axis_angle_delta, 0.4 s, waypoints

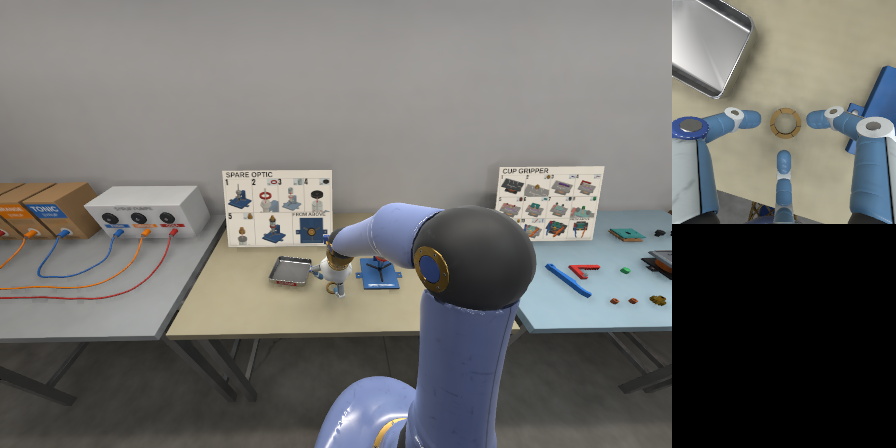R 480 149 897, 31 11 -94, -16 -97 -17, 56, tips 0 -36 138, 31 18 137, -31 18 137. Base. Camera 26 149 1492, 78 -2 -63, -3 -100 0

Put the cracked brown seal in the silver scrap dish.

position: -0.1 -0.4 -3.3; rotation: -0.33 0.94 0.00 19.0; gripper: 5.6; thumb: 0.0 0.0 0.0; index: 0.0 -0.1 0.0; middle: 0.0 0.0 0.0
